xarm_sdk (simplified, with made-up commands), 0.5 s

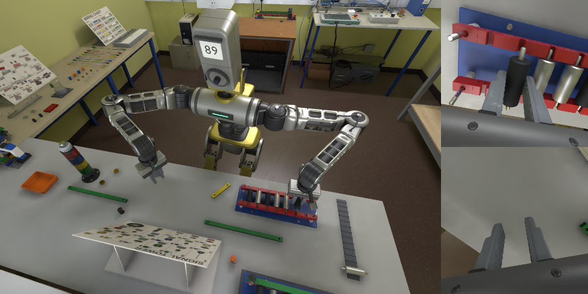R 400 -179 927, 0 0 -100, 92 -40 0, 28. L 257 399 858, 0 0 -100, 14 -99 0, 23. Base. Camera 745 279 1665, -61 -28 -74, -37 93 -4
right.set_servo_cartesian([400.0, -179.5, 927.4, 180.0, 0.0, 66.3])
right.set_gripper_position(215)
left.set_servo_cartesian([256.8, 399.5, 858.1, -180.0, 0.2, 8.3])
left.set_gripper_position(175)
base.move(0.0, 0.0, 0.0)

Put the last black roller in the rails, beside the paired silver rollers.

right.set_servo_cartesian([400.0, -179.8, 927.4, 180.0, 0.0, 66.2])
left.set_servo_cartesian([256.1, 399.9, 837.1, -179.9, 0.2, 8.2])
left.set_gripper_position(0)
